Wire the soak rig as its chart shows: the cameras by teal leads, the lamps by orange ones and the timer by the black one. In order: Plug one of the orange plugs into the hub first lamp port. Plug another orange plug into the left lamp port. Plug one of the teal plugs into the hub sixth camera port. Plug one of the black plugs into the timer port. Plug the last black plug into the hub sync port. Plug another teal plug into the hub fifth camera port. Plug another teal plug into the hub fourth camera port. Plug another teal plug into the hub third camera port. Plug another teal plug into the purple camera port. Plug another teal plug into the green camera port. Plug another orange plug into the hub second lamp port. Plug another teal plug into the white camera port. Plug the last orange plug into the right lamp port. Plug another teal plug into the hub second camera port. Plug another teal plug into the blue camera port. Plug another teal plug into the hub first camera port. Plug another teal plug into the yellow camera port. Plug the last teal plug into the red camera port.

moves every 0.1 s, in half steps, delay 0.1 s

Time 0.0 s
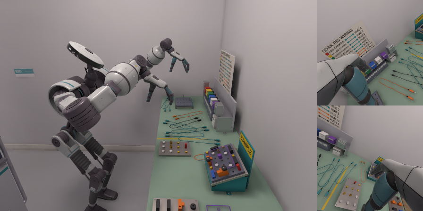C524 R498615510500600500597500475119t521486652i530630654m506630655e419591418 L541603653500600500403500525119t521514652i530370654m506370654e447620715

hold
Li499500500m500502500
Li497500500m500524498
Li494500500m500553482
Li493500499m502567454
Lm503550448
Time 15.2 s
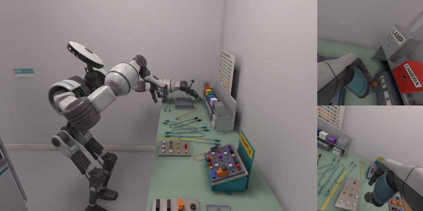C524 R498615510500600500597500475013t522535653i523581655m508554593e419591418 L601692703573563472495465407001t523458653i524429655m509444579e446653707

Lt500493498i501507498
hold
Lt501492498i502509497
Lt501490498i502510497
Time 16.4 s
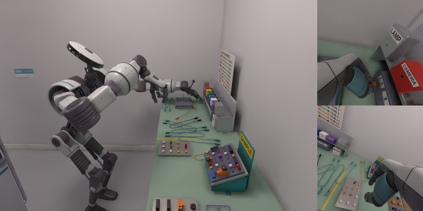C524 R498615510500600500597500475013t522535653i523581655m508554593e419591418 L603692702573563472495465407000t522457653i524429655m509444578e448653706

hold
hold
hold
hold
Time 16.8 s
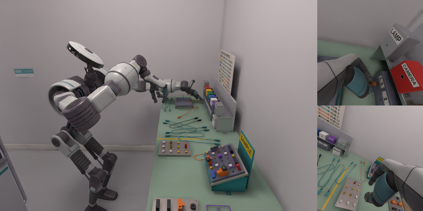C524 R497615510500600500597500475013t522535653i523581655m508554593e419591418 L603692702573563472495465407000t522457653i525429655m509444578e448653706

L502502499t502491498i501509497
L500500500t500498500i500502500
Lt500501500i500499500
hold
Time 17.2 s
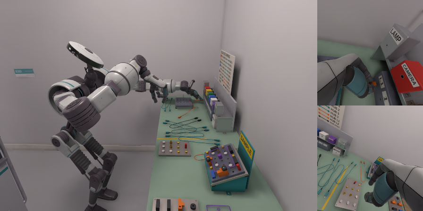C524 R498615510500600500597500475013t522535653i523581655m508554593e419591418 L603692702573563472495465407001t522458653i525429655m509444578e448653706

Lt500501499i500499499
L498502501
L487506501t500503500i500497500
L476508500t500499500i499499500m499502515
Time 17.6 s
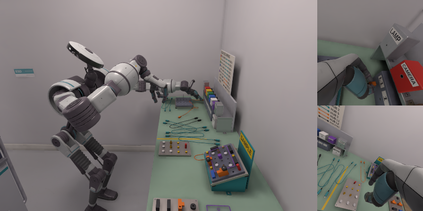C524 R498615510500600500597500475013t522535653i523581655m508554593e419591418 L603692702573563472494465407003t522459653i525427655m509444578e448653706

L476506500t500496500i499499500
L484502500
Lt499496500
Lt500497500
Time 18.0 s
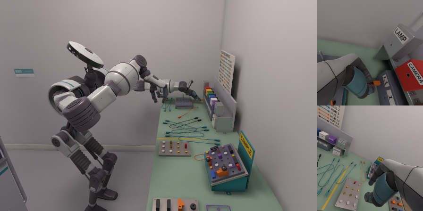C524 R497615510500600500597500475013t522535653i523581655m508554593e419591418 L599693702573563472495465407000t522457653i524425655m508446592e444652709

L500502500t500497500
Lt500497500
Lt500497500
Lt500497500
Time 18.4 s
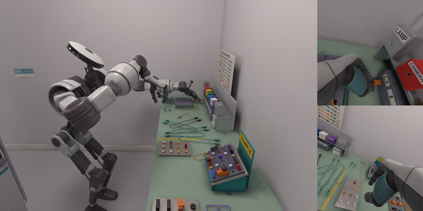C524 R498615510500600500597500475013t522535653i523581655m508554593e419591418 L598694702573563472494465407000t522453653i524425655m508446593e444652709

Lt500497500
Lt500499499i500502499m500500499
Lt500495498i501506498m501500497
Lt501491497i502510497m501501496
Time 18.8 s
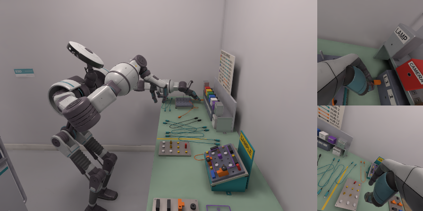C524 R498615510500600500597500475013t522535653i523581655m508554593e419591418 L598694702573563472494465407000t522451653i524426655m508446593e444652709

Lt500493498i501507499m500500496
L503498500t500495498i500505499m500500496
L507496496m500500496
L512498495t501494498i501505498m500500496
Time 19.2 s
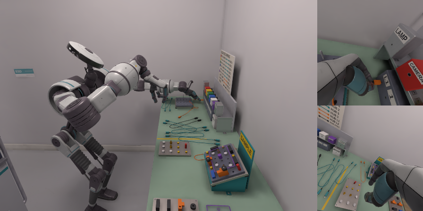C524 R498615510500600500597500475013t522535653i523581655m508554593e419591418 L598694702573563472495465407000t522451653i524429654m509446588e444652709

L516498494t501493498i501506498m500500496
L519500494t502492498i501508498m500500496
L517502493m500500496
L517502493t503492498m500500496
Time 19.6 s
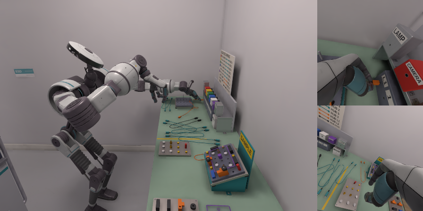C524 R497615510500600500597500475013t522535653i523581655m508554593e419591418 L600693702572563472495465407000t520450652i524428654m509446583e446653707

Lm500499497
hold
hold
L516504488t504491497i502511496m500499499
L517504485t504489497i502512496
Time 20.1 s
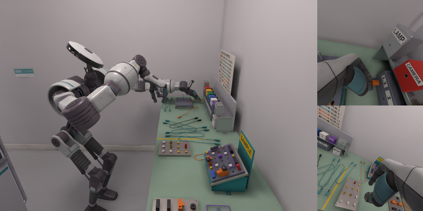C524 R497614510500600500597500475013t522535653i523581655m508554593e419591418 L600693702572563473496465406000t519450652i524427655m509445579e446653707

L515504484t504491498i502510497
L515502484t503494499i501508498m500500501
L514504488t503493498i501510497m500500502
L513506494t503491497i502511497
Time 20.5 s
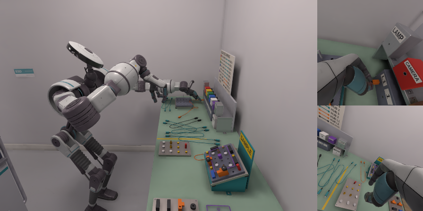C524 R497615510500600500597500475013t522535653i523581655m508554593e419591418 L601693701573563473495465406000t520449652i524427655m509444579e447654706

L511504498t503493497i502510497
L510502499t503492497i502511497
L510500496
L510498494t502489497i502512496
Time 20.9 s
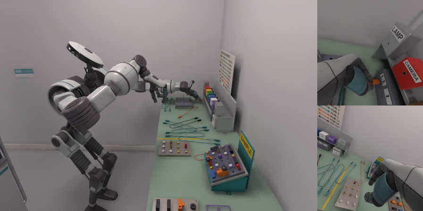C524 R497615510500600500597500475013t522535653i523581655m508554593e419591418 L601693701573563473495465407000t520450652i524427655m509444580e447654706

L509498492i502513496m500500499
L511502491
hold
L509502492
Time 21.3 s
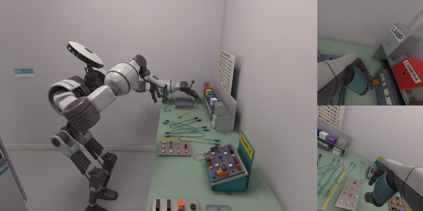C524 R497615510500600500597500475013t522535653i523581655m508554593e419591418 L601693701573563473495465407000t520449652i524427655m509444580e447654706

Lt503489496m500500499
hold
hold
L506502498t502491497i502512496m500500501
L502500499t502500499i501505498m500500502
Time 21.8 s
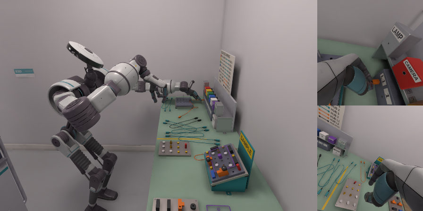C524 R497615510500600500597500475013t522535653i523581655m508554593e419591418 L601693701573563473495465406000t520449652i524427655m509444579e447654706

Lt501510501i499497500m500500507
Lt501513501i499494500m500501508
Lt501513501i499493501
Lt500507500
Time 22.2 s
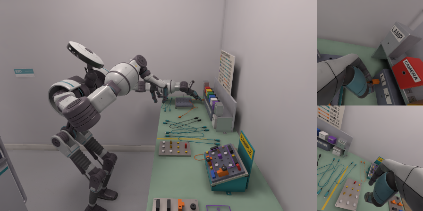C524 R498615510500600500597500475013t522535653i523581655m508554593e419591418 L601693700573563472495465407004t521459653i523423655m509445586e447654706

Lt500502500m500500503
Li500501500
Lm500500503
Lm500500503
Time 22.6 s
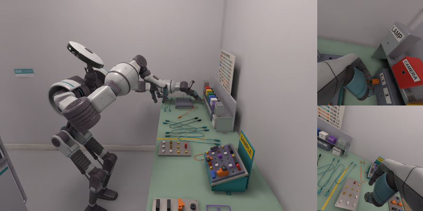C524 R498615510500600500597500475013t522535653i523581655m508554593e419591418 L601693700573563472494465407009t521463653i523420655m509445589e447654706

hold
L497496503t500502500i500497500m500500502
L490490506
L480478510t500502500i500498500e484476525
L471468512e475470532
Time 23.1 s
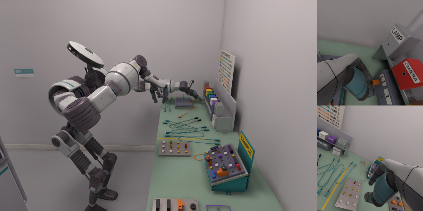C524 R498615510500600500597500475013t522535653i523581655m508554593e419591418 L600692701573563472495465407012t521464653i523419655m509446593e446653707

L464460508501506502500
L459460496503520503500
L458458486504532502500
L459458480505538503500
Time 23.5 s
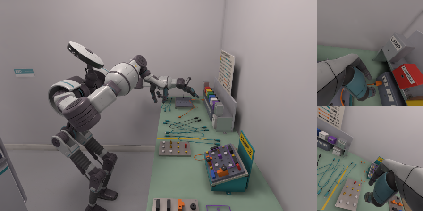C524 R498615510500600500597500475013t522535653i523581655m508554593e419591418 L593684702570564468488466407012t521465653i523419655m509446593e440647714

L460458476505540503500
L462460475507542502500
L468464475507542502500
L470466475507540502500
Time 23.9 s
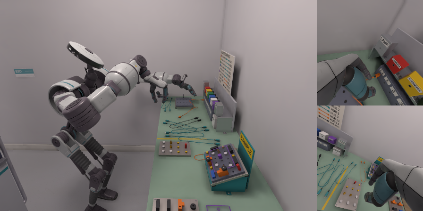C524 R498615510500600500597500475013t522535653i523581655m508554593e419591418 L584677696558567453463471412012t521465653i523419655m509446593e431636722

L476468473507540502500
L479472473507542502500
L481474472506542500500
L482476471506540500500
